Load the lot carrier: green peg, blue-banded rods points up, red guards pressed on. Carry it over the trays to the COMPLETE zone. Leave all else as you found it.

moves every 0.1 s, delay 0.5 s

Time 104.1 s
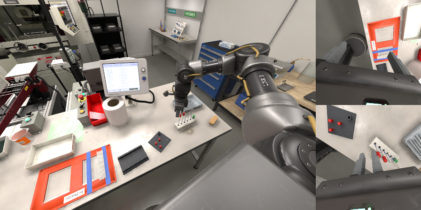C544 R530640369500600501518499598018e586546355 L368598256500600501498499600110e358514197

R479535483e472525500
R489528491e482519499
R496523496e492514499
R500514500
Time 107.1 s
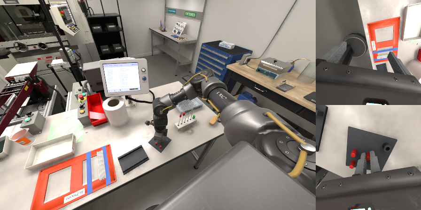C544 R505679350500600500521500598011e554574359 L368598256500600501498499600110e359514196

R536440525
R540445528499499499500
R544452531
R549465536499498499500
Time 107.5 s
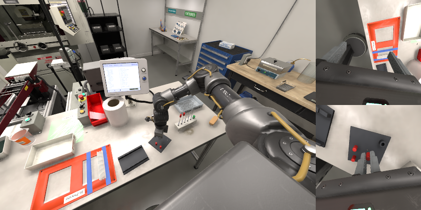C544 R506669352500600500521500598011e557566360 L368598256501600501498499600110e359514196

R554478539
R555491540e538495486
R551499537501499500500e529499488
R542505531
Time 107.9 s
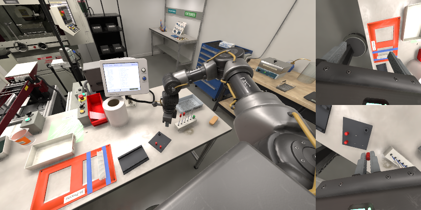C544 R518646361499600500520500598011e573550359 L368598256501600501498499600110e359514196

R530509522
R517514512
R507516505500499499500
R502512501
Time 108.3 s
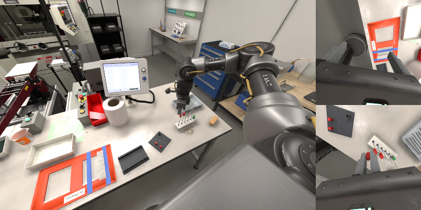C544 R535636373500600499518501598011e590545354 L368598256501600501498499600110e359514197

hold
R500501500
hold
hold
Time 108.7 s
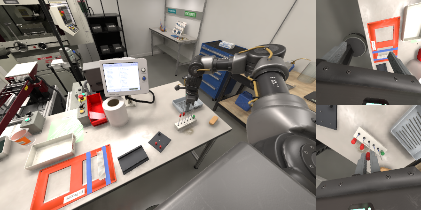C544 R550639384499600500518500598011e596546351 L368598256500600501498499600110e358514196

R500501500
R500503499
R500505499
R500506499
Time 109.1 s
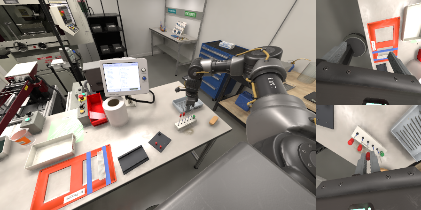C544 R551642384500600500517500599011e596548351 L368598256501600501498499600110e359514196

R500506500
R500506500
R500506500
R500506500
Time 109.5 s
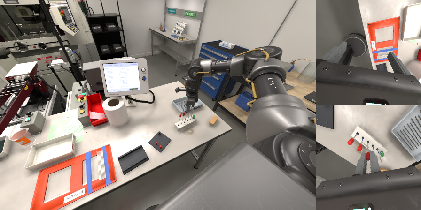C544 R551642384500600500517500599011e595548352 L368598256500600501498499600110e359514196

R500506500
R500506500
R500506500
R500505500
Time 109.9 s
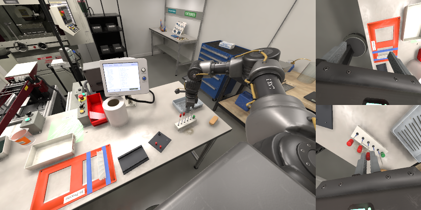C544 R551645384500600500517500599011e595549352 L368598256500600501498499600110e359514196

R500504500
hold
hold
R500501500500500501514
